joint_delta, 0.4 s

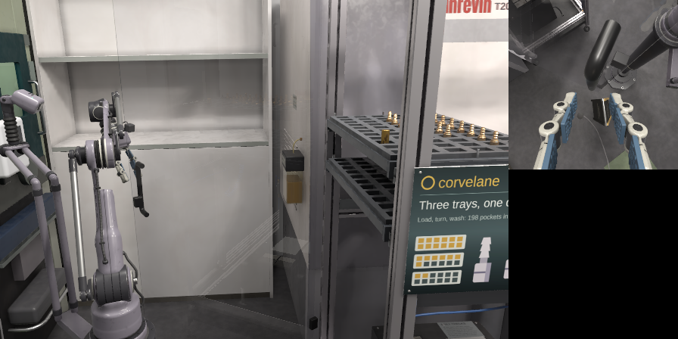R joints -60 27 76 -18 112 -42, 278 340 1178, 6 -47 -88, -99 -14 0, 43. Camera -420 -820 1553, 72 64 -27, 66 -75 -2

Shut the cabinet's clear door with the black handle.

R518460516493493483500
